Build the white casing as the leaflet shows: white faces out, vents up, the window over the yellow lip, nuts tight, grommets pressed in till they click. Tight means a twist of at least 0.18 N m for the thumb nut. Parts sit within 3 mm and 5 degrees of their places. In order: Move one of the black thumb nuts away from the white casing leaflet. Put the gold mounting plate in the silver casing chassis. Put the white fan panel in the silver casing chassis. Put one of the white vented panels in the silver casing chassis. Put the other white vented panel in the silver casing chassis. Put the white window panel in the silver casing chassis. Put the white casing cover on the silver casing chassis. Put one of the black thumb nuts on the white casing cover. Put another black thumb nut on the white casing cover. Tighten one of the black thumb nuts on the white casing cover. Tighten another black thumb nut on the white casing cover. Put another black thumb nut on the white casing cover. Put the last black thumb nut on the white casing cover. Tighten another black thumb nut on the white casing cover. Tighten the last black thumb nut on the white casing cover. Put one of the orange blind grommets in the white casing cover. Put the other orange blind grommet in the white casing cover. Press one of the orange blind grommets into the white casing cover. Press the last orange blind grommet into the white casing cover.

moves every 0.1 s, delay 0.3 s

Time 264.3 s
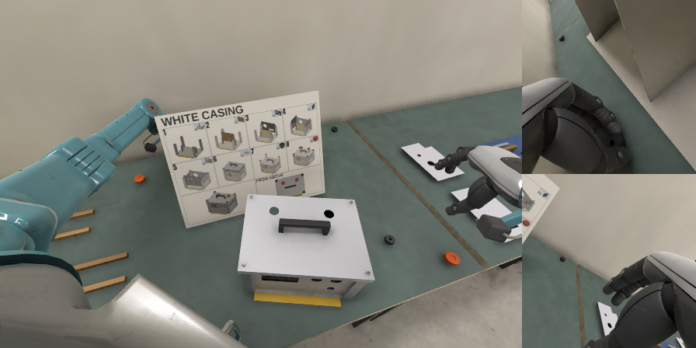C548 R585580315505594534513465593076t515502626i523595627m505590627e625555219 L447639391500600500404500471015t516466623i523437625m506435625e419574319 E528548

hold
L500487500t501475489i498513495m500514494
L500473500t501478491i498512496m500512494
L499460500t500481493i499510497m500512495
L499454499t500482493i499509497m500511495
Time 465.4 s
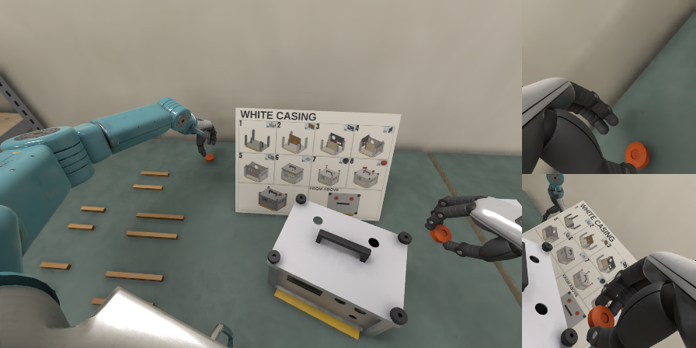C547 R577588297485593535463463585022t515528624i524565626m506566625e630550198 L454632404500600500475500403047t515484624i524422625m507421626e415565318 E523547

L499499499
hold
hold
hold
L500510500
L501518500
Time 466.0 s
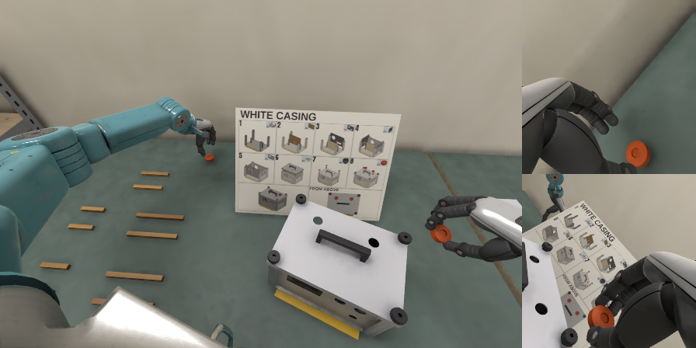C547 R577588297485593535463463585022t515528624i524565626m506566625e630550198 L453632404500600500475500403047t515484624i524422625m507421626e414565318 E523547

L500521500
L500517500t500498500i500502500m500503500
L500514499t500494500i500503500m500503499
L501511500t500498500i500502500m500502500
L500506500
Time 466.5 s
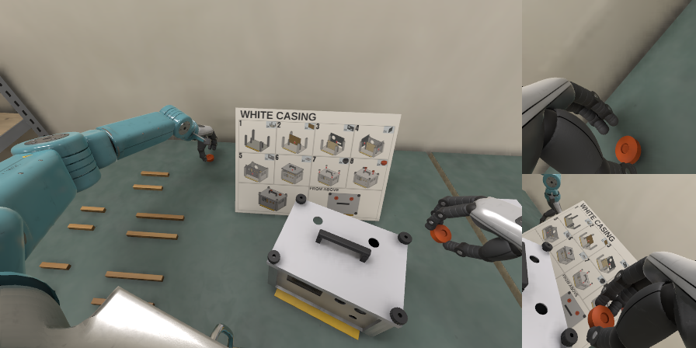C547 R577588297485593534463463585022t515528624i524565626m506566625e630550198 L453639404500600500475500403047t515484624i524422625m507422626e417568318 E523547

L500502500
hold
hold
Lt500495500i500506500m500506500
Lt500490500i500512500m500512500
Lt500495500i500506500m500505500
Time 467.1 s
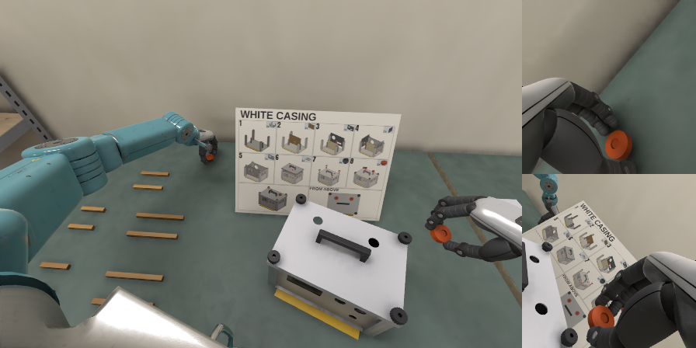C547 R577588297485593535463463585022t515528624i524565626m506566625e630550198 L453642403500600500475500403042t515482624i524424625m507424626e419570318 E523547

Lt501489498i499505499m499506498
Lt502474491i498512496m499512494
Lt504460482i497521493m499520491
Lt504460481i497522492m499520491
Li497523491m499520491
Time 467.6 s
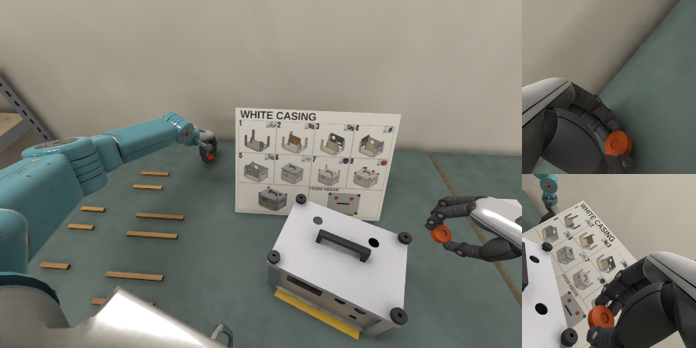C547 R577588297485593535463463585022t515528624i524565626m506566625e630550198 L453642403500600500475500403025t516473624i524433625m506433625e419570318 E523547

Lt504462482i497522492
Lt503466485i498520493m501517493
Lt502470488i497518494m501514495
L500493500t502475490i498515495m501511496
L500480500t501478492i497512496m500510496
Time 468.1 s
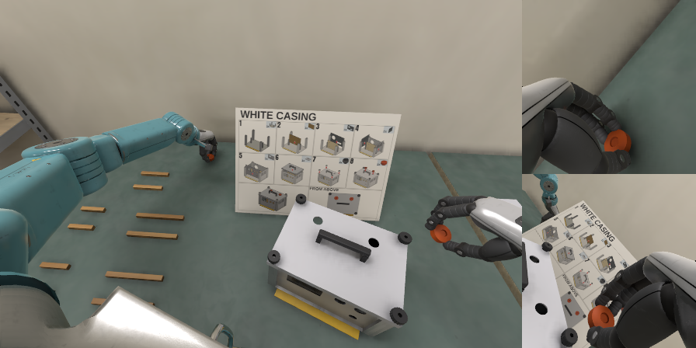C547 R577588297485593535463463585022t515528624i524565626m506566625e630550198 L453642403500600500475500403020t516470623i524434625m504436624e419570318 E523547

L500466499t501481494i498510497m500509497
L500456497t501483495m500508497e479478498
L499451491t501483495e475476496
L499451484t501483495e473477493
R498500501499500499500 L501456475500503499500t501482494
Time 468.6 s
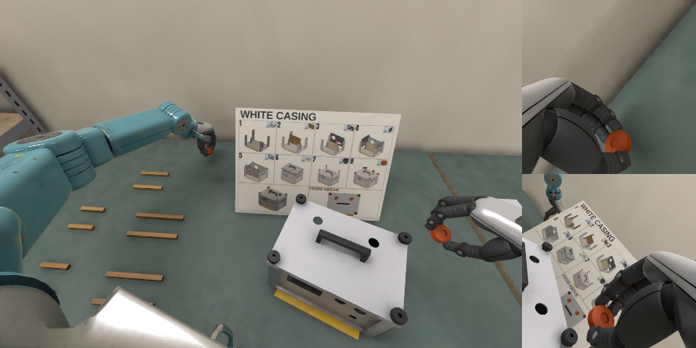C547 R577588297485593535463463585022t515528624i524565626m506566625e630550198 L453632403500600500475500403022t515471624i524434625m506435625e415567318 E523547

R496500502498500499500 L506462466501508498500t501478493i498512497m500510497
R493500503496500498500 L510470461503512496500t502476492i498513496m500511496
R491501504495500498500 L513477459503515495500t502474491i498514496m500512495
R490501505494500498500 L515482459503517495500t502475491
R490501505494500498500 L517486461504518495500t502476492i498513496m500511496
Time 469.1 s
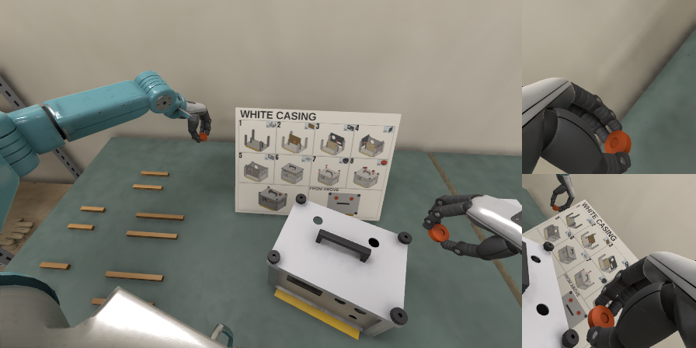C547 R576588298486594533462465586022t515528624i524565626m506566625e630550199 L455609391501600503468503405022t515471624i524434625m506435625e400555313 E523547

R490500505495500497500 L517488463504518495500t502478492m500510496
R490500505495500497500 L516489463504518495500t502479493i498511496m500509496
R490501505494500497500 L516490463504517495500t502480494i498511497
R490501505494501498500 L517490464504517495500t502481494i498510497m500508497
R490501505495500498500 L517490465503518495500
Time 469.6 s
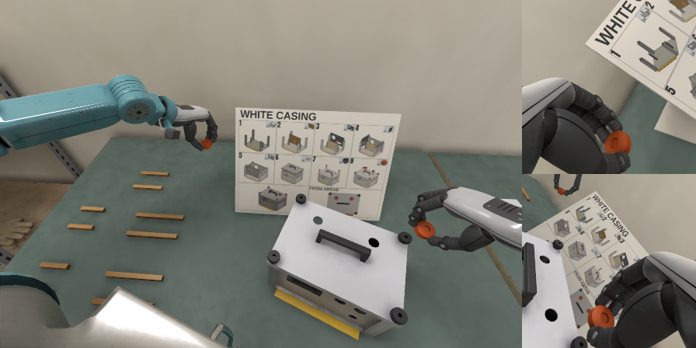C547 R570588300491597523461475589022t515528624i524565626m506566625e630553209 L463600371511599509442514420021t515471624i525435625m506435625e388549303 E523547

R491501505495500497500 L516490464503518495500t502482494
R490502504494500497500 L516490464504517495500
R490502504494500497500 L516490465504517495500
R490504505495500498500 L516490465504518495500t503480494i497511497m500509497
R490507506495500498500 L516490465504518495500t503479493i497512496
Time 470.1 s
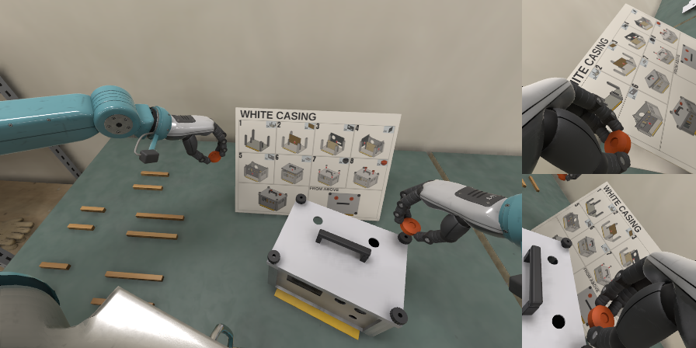C547 R565589302495599513461486591022t515528624i524565626m506566625e628555220 L472595352523597511422525443021t515471624i525434625m506435625e382544296 E523547

R490514506495500498500 L515490467504516495500
R490523506495500498500 L514491470503514496500
R493527504496500499500 L510494479502511497500
R496525503 L505497490
R499517501
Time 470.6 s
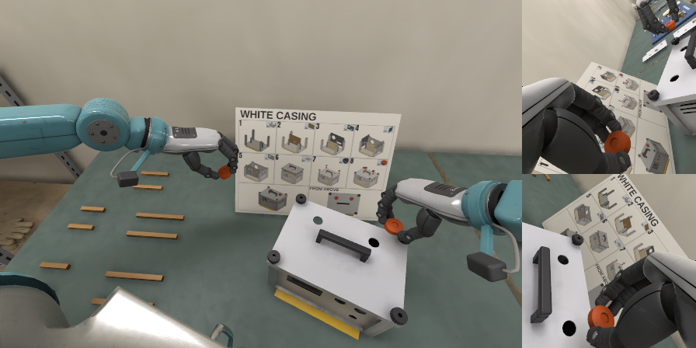C547 R560594304499600503460497592022t515528624i524565626m506566625e624557231 L480589334534593510411535471021t515471624i523434625m506435625e379541292 E523547

L500500499500500500500
R500501500
hold
hold
hold
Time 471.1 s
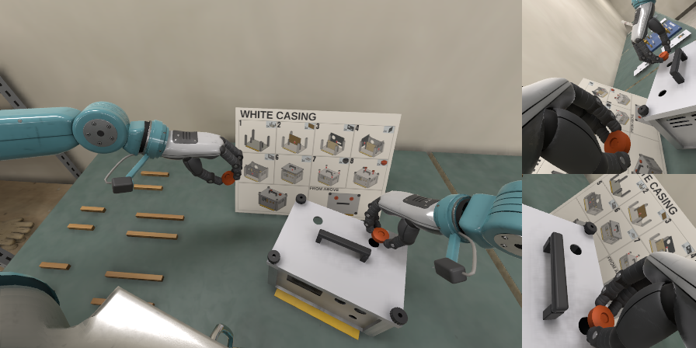C547 R559603305500600500460500592022t515528624i524565626m506566625e622562233 L482588330536593509410538478021t515471624i523434625m506436625e379541291 E523547

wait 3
R499506499
R499513499
R499513500
R500509500
R500507500
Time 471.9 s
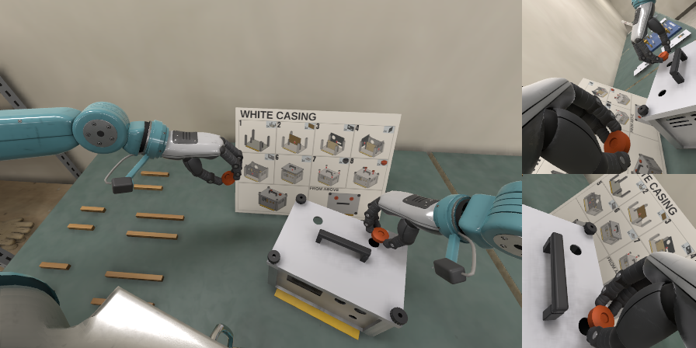C547 R559604305500600500460500592022t515528624i524565626m506566625e622562233 L482588330536593509410538478021t515471624i523434625m506436625e379541291 E523547

R500506500
R500504500
Lt502480493m500507497
hold
hold
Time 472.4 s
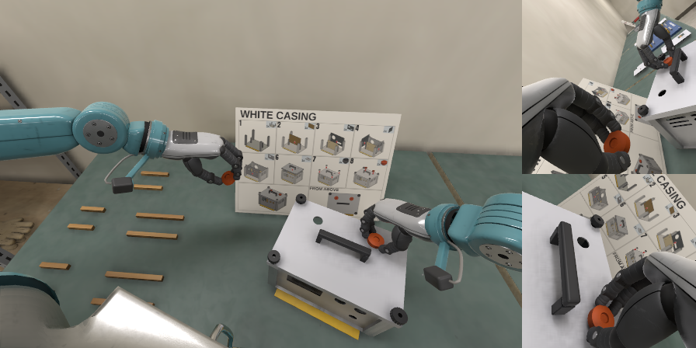C547 R559609305500600500460500592023t515528624i524565626m506566625e621565233 L482588330536593509410538478021t515471624i523434625m506436625e379541291 E523547

Ri498489496
Rt502513496i498492497m500495498 Lt502478493m500509496
Rt501504499i499497499m500498499
Rt500499500i500501500m500501500
Rt500499500m500501500
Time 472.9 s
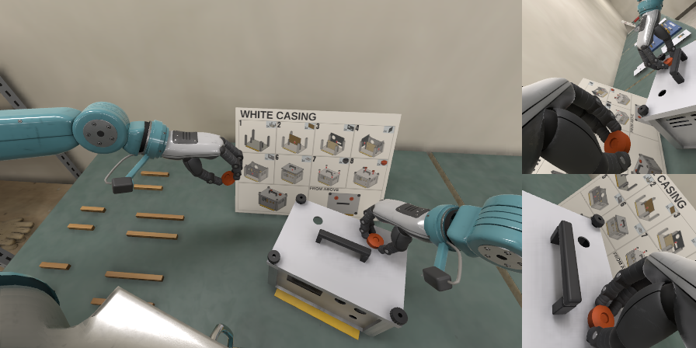C547 R559609305500600500460499592023t515528624i524565626m506566625e621565232 L482588330536593509410538478022t515471624i523434625m506435625e379541291 E523547

Rt500499500i500502500m500502500 Lt502477492m499511496
Rt500498500i500502500m500502500
Rt500495500i500506500m500505500
Rt500495500i500507500
Rt500495500m500502500
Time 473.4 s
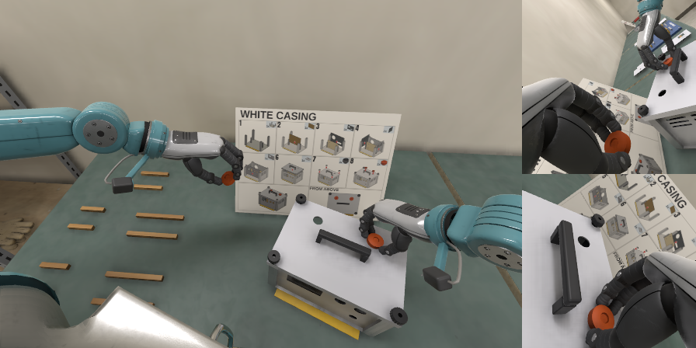C547 R559609305500600500460500592027t515526624i524567625m506568625e621565232 L482588330536593509410538478022t515471624i523434625m507434625e379541291 E523547

Ri499503500 Li499513496
hold
Rt500500501i499500500
Rt501506500i500497500m500498500
Rt501513498i500494499m500495499
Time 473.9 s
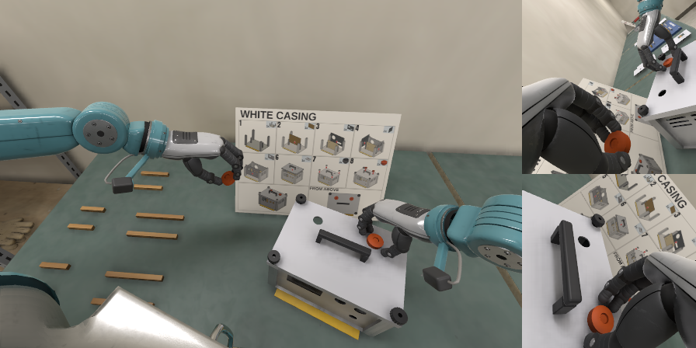C547 R559609305500600500460500592038t515520624i524574625m506572625e621565232 L482588330536593509410538478022t515471624i523434625m506434625e379541291 E523547

Rt502519495i500491498m500492497
Rt500497500i500501500m501502500
Rt499492501
Rt499491501i500504501m501504501 Lt501478493i498511497
R500499500t499494502m500502501
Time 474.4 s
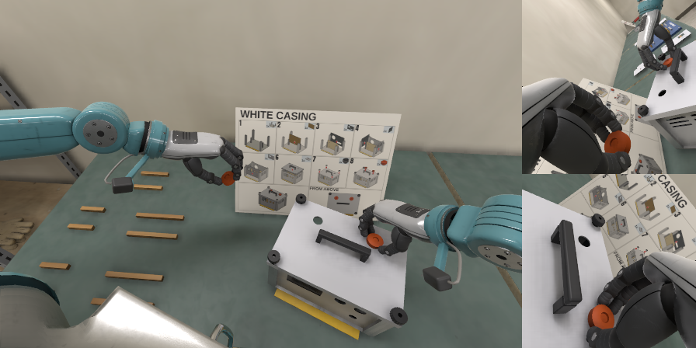C547 R559609305500600500460500592025t516528623i523568624m506568624e621565232 L482588330536593509410538478022t515471624i524435625m506434625e379541291 E523547

R501494500t500496501
R501490500t500503500i500497500m500497500
R500489500t500508500i500495500m500495500
R500491500i500495500m500495500e501492503
R500494501t500506500i500495500m500495500
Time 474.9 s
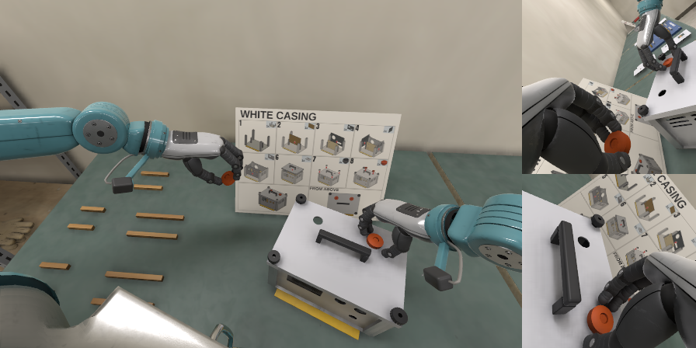C547 R559608305500600500460500592039t515519625i524572625m507573625e621564232 L482588330536593509410538478022t515471624i523434625m506434625e379541291 E523547

Rt500506500i500495500m500495500 Lt501479493m500510496
Rt500506500i500495500m500495500
Rt500505500i500495500m500495500
Rt500506500i500495500m500494500
Rt500506500i500495500m500494500
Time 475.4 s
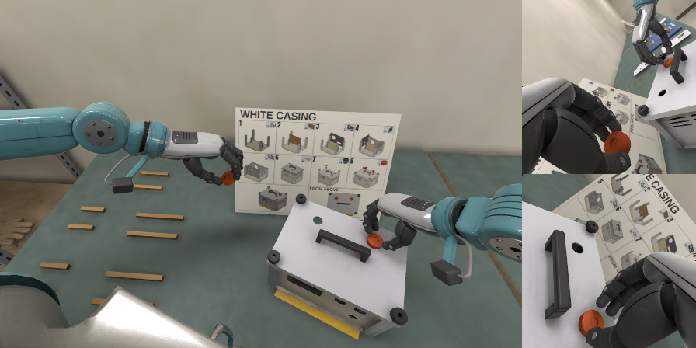C547 R559604305500600500460500592022t515528625i524565625m507565625e622562233 L482588330536593509410538478022t515472624i523434625m506434625e379541291 E523547

Rt500506500i500495500m500494500
R500501500t500506500i500494500m500494500
R500504500t500506500i500494500m500494500
R500507500t500504499m500498499
R500508500t502520492i498491496m499491495
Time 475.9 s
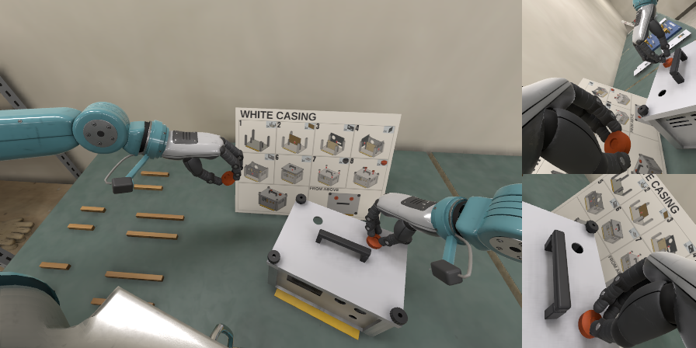C547 R559604305500600500460500592005t515537625i524558626m507557626e622562233 L482588330536593509410538478022t515472624i523434625m506434625e379541291 E523547

R500509500t504535482i496484492m498484491
R500512500t507543472i495480488m497480487
R500514500t507541473i495482490
Rt506539474
R501513500m498483489
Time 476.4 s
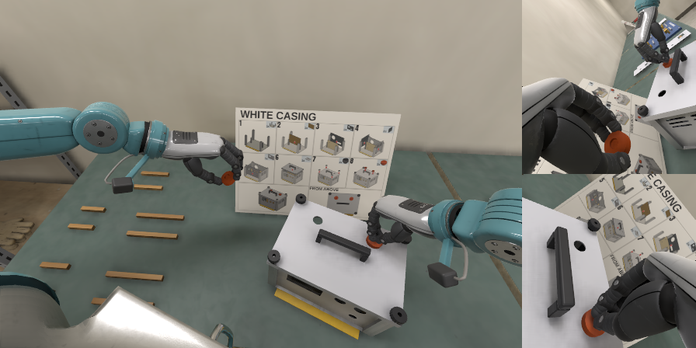C547 R559606305500600501460499592000t515544624i524550624m506550624e622563233 L482588330536593509410538478022t515472624i523434625m506434625e379541292 E523547

Rt507537475
hold
hold
R502507500
R502502500498500499500t507536476
R501497500t505523487i498492496m499492494
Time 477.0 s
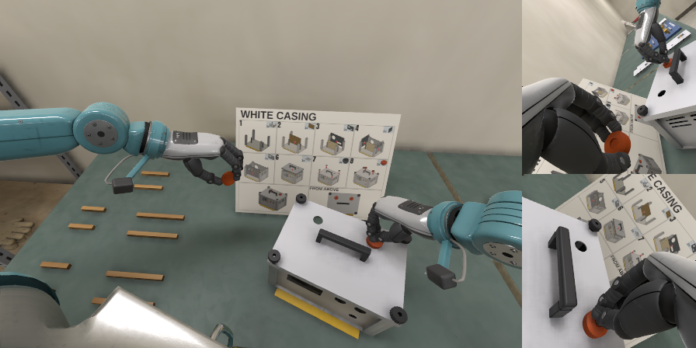C547 R559607306499600502460498592000t514548622i523549624m506549624e622563233 L482588330537593509410538478022t515472624i523434625m506434625e379541292 E523547

R501493500t502496499i501510501m501510500
Rt501474502i502519501m501519501
R500497500t500470503m502519502
Rt499477503i500514501m501516502
hold
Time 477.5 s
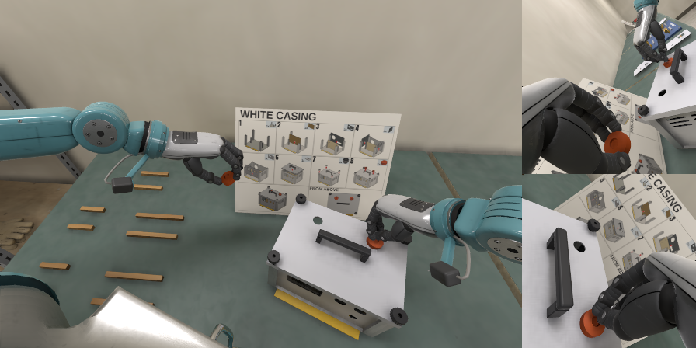C547 R559605305500600500460500592000t515549621i524555625m504553623e622562233 L482588330536593509410538478022t515472624i523434625m506434625e379541291 E523547

Rt500497500i499504500
hold
hold
R500501500
R500505500
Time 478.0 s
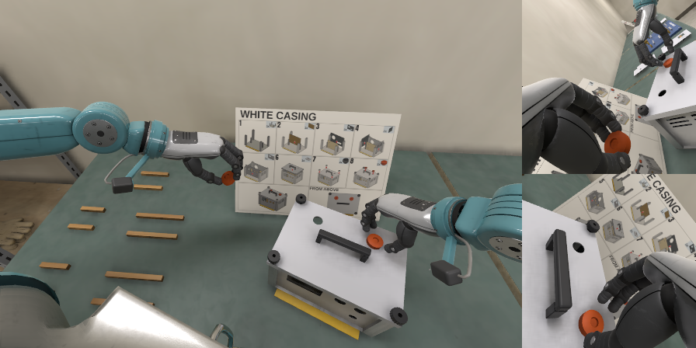C547 R559605305500600500460500592036t515521624i524573625m506572625e622562233 L482588330536593509410538478022t515472624i523434625m506434625e379541291 E523547

R500509500
R500511500
R500510500
R500506500
R500502501
hold
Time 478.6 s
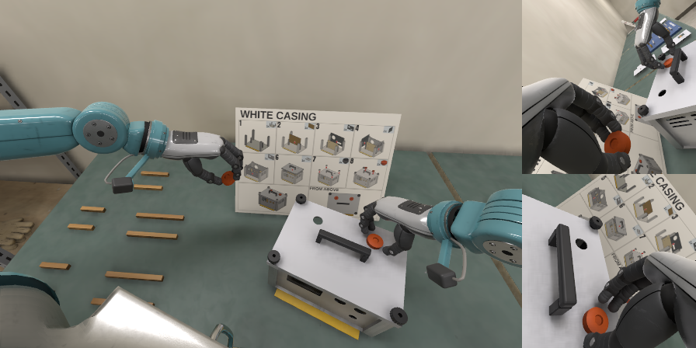C547 R559608305500600500460500592037t515521624i524573625m506573625e622563233 L482588330536593509410538478022t515472624i523434625m506434625e379541291 E523547

hold
R500501500t500504500i500497500m500498500
Rt500506500i500495500m500495500
hold
Rt500502500i500499500m501500500
Rt502517496i499492498m500493498
Rt503531489i498485496m500486495
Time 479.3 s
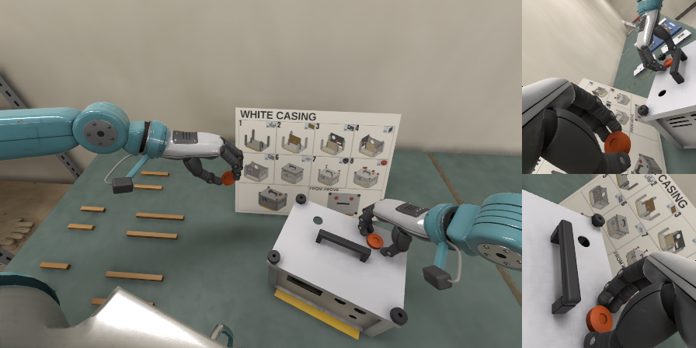C547 R559609305500600500460500592033t515523624i524570625m506571625e621564233 L482588330536593509410538478022t515472624i523434625m506434625e379541291 E523547

Rt503532487i498484495m499485494
Rt502524492i499488497m499489496
Rt501518495i499491498m500492498
Rt501515496i499493498m500494498
Rt501511498i499495499m500496499
Rt500506498i499498499m500498499 Lt502479493
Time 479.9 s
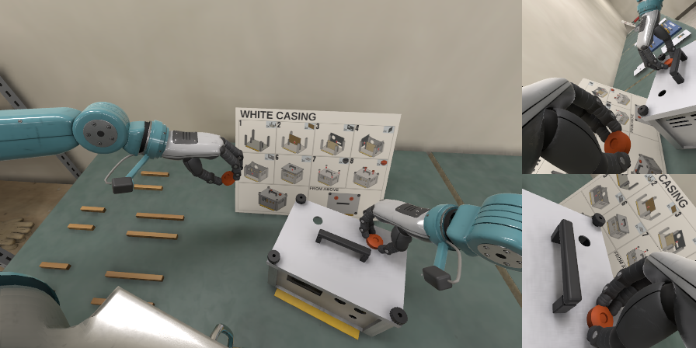C547 R559609305500600500460500592024t515528624i524566625m506567625e621564233 L482588330536593509410538478022t515472624i523434625m506434625e379541291 E523547

R500499500t500505499
R500497500t500503500i500499500m500499500
Rt500505499i500498500
Rt501509498i500496499m500496499 L500500500
Rt500507498i499497499m500497499
Rt500505499m500496499
R500499501t500503499m500498499
Rt500501500i500499500m500499500
Rt501500500i501501500m500501500
Rt500499500i501502500m500502500
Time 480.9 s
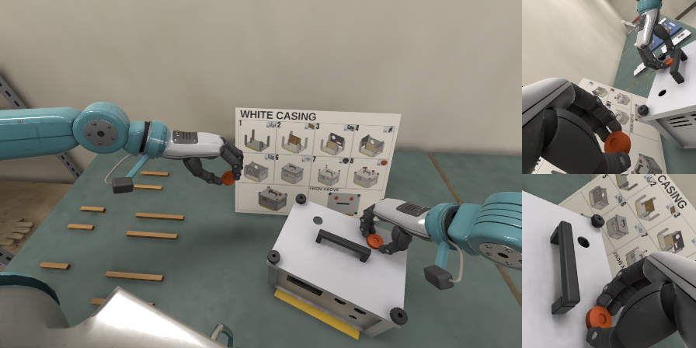C547 R559608305500600500460500592025t515527624i523567625m506567625e621564233 L482588330536593509410538478022t515472624i523434625m506434625e379541291 E523547

Rt500499500i500503500m500503500
Rt500498500i500503500m500503500
Rt500496500i500503500m500504500
Rt500497500
Rt500497500
Ri500501500
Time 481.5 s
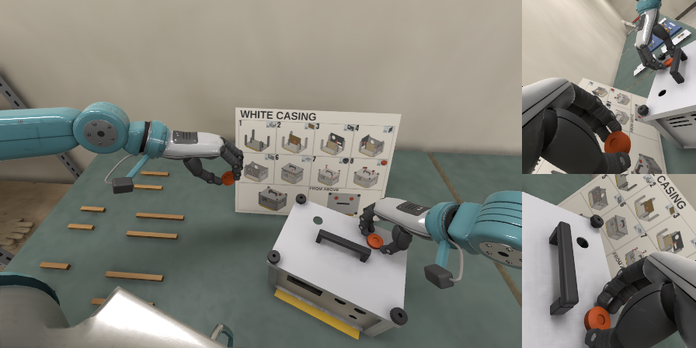C547 R559608305500600500460500592030t515525624i524570625m506570625e622564233 L482588330536593509410538478022t515472624i523434625m506434625e379541291 E523547

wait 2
R500487500t500497500i500503500m500502500
R502473500t500495500i500505500m500505500 L501500500
R510465499503503500500m500504500 L508500498500502502500
R520466499505506501500 L517500496500504504500
R533478499508510501500 L528500494500507506500
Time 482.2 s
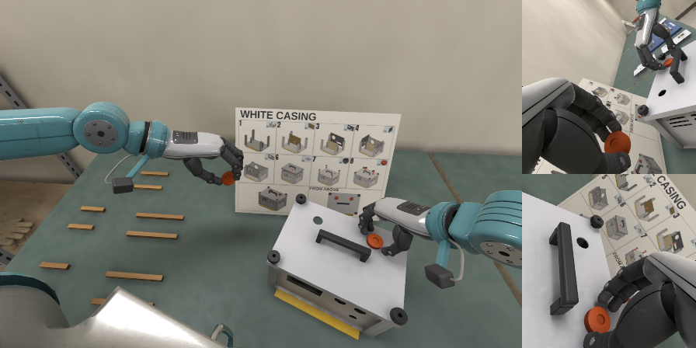C547 R559606305500600500460500592037t515521624i524572625m506573625e622563233 L482588330536593509410538478022t515472624i523434625m506434625e379541291 E523547

R542490499510512501500 L535501493500509507500e529520535
R546498498511513501500 L539501492500509508500
R547501499512514501500 L539500491500509509500
R546502499512514501500 L539501491500509509500
R546501499512514501500 L539501491500510508500
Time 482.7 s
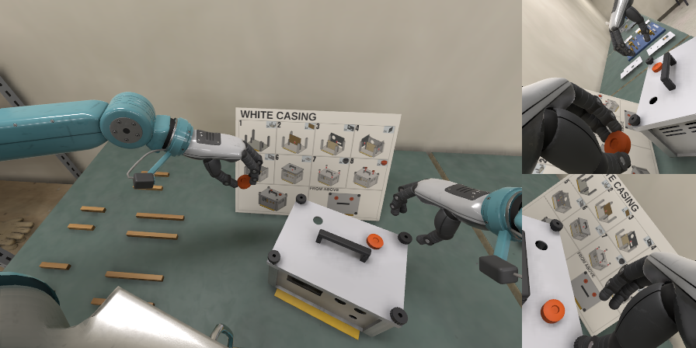C547 R571593305500599511472489595045t515517624i524577625m506577625e627557223 L493589327530595505406530487022t515472624i523434625m506434625e387548302 E523547

R547501498512514501500 L539501491500510508500
R546501498512514501500 L539503491500509508500
R546502499511514501500 L539506491501509508500
R545502499511513501500 L538510492500509508500
R541502499510512500500 L533519494500508507500e545502510
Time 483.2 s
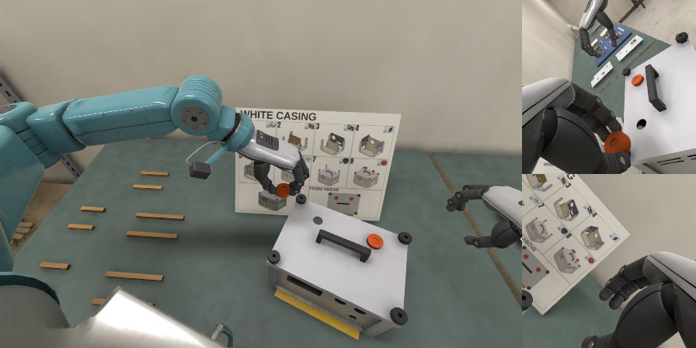C547 R596593305503595532497468595045t515517624i524577625m506577625e629554202 L513589322515599501401515504022t515472624i523434625m506434625e411555320 E523547

R533501499509510500500 L527526495500507506500
R519500500506506500500 L515525498
R507500500502503500500 L505521500500501501500
L499512501
L499504500
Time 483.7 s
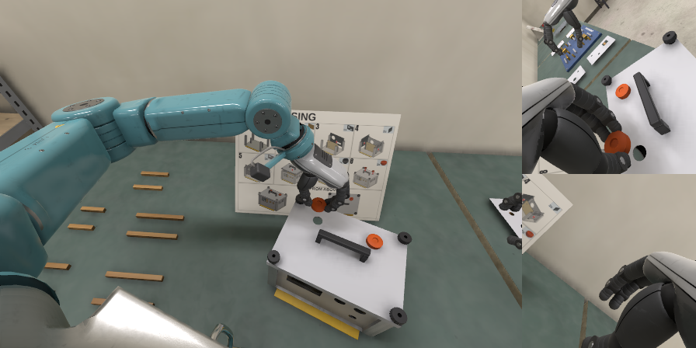C547 R618594305511587548518451585045t515517624i524577625m506577625e628552192 L530597319501600500402501519022t515472624i523434625m506434625e436558327 E523547

hold
L500500500
L500501500
L500507500
L500512501
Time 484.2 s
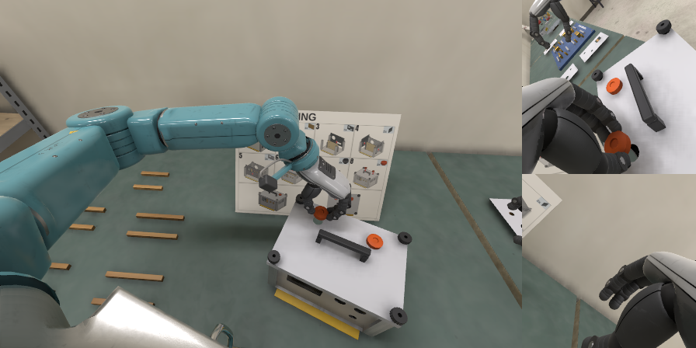C547 R620594305512586549520450584045t515517624i524577625m506577625e628552192 L532603318500600500402500520022t515472624i523434625m506434625e437560326 E523547

L500512501
L500509500
L500507499
L500506500
hold
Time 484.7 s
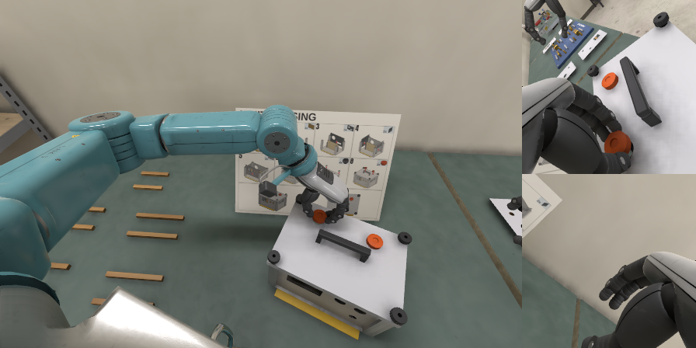C547 R620594305512586549520450584045t515517624i524577625m506577625e628552192 L532607319500600500402500520022t515472624i523434625m506434625e437562326 E523547

L500502500
hold
hold
Lt501489497i500506498m500505498
Lt501500500i500501500m500501500
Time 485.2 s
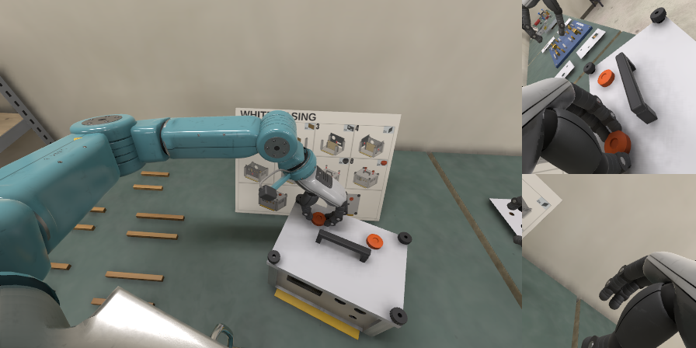C547 R620594305512586549520450584045t515517624i524577625m506577625e628552192 L532609319500600500402500520023t515472624i523434625m506434625e437564325 E523547

Lt500501500i500499500m500499500
Lt500501500i499498500m500498500
Lt500501500i499498500m500498500
Lt500502500i500497500m500497500
Lt500504500i500496500m500497500
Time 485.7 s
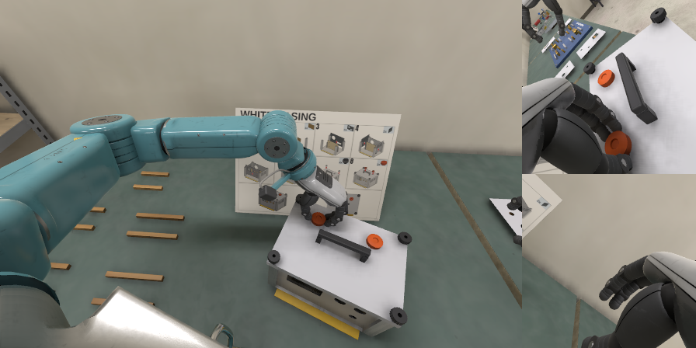C547 R620594305512586549520450584045t515517624i524577625m506577625e628552192 L532609319500600500402500520026t515474624i524433625m506433625e437564325 E523547

Li500496500
Lt500502500i500498500
hold
hold
hold
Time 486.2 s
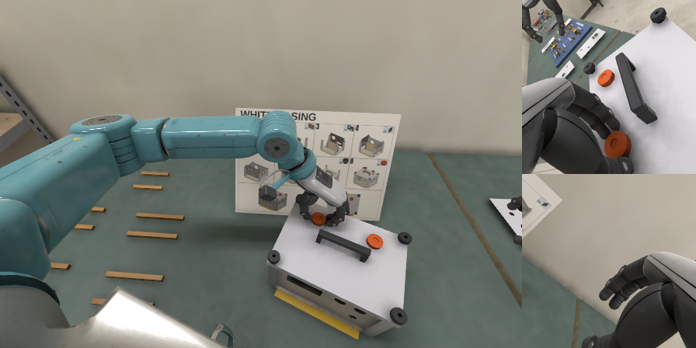C547 R620594305512586549520450584045t515517624i524577625m506577625e628552192 L532609319500600500402500520034t515478624i523428625m506429625e437564325 E523547

L500495500
L500490500t500498500i500502500m500503500
L500488500t500495500i500504500m500505500
L500490499i500504500m500505500
Lt500496500i500504500m500505500
L500498500t500497500i500504500m500505500
Lt500497500i500504500m500505500
Lt500497500i500505500m500505500
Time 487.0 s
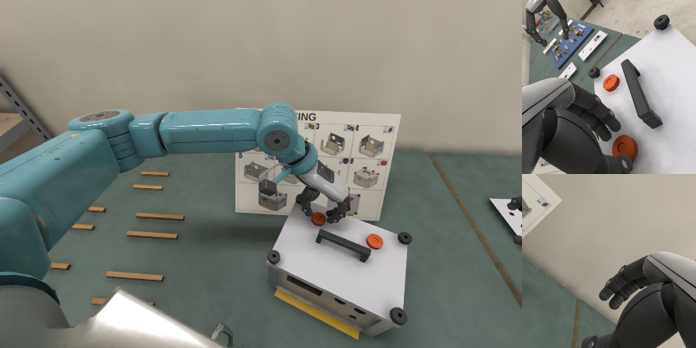C547 R620594305512586549520450584045t515517624i524577625m506577625e628552192 L532605318500600500402500520027t515474624i523431625m506433625e437562326 E523547

Lt500496500i500505500m500505500
Li500505500m500505500
Lt500496500i500505500m500505500
L500501500t500496500i500505500m500505500
L500504500t500496500i500505500m500505500
